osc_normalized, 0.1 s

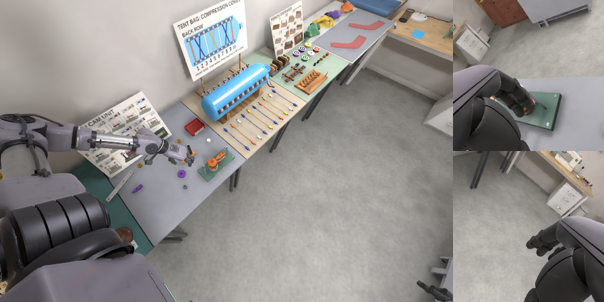R 455 -425 329, 0 0 -100, 100 0 0, 96, tips 15 -12 123, 26 105 124, 5 106 125, -16 106 122, -40 102 103. L 291 441 146, 0 1 -100, -68 73 1, 57, tips 15 -11 124, 24 -83 125, 5 -83 125, -11 -40 66, -27 -38 59. Base. Head 45 62. Camera 205 46 916, 33 33 -88, 71 -71 0

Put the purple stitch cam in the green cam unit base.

[0.000, 0.000, 0.000, 0.000, 0.000, 0.000, -1.00, 0.000, 0.000, 0.000, 0.000, 0.000, 0.000, 0.000, 0.000, 0.000, 0.000, 0.000, 0.000, 0.000, 0.000, 0.000, -0.021, 0.017, -0.023, -0.004, 0.001, -0.064, -0.19, 0.000, 0.000, 0.000, 0.000, 0.000, 0.000, 0.000, 0.000, 0.000, 0.000, 0.000, 0.000, 0.000, 0.000, 0.000, 0.000, 0.000, 0.000, 0.000, 0.000]
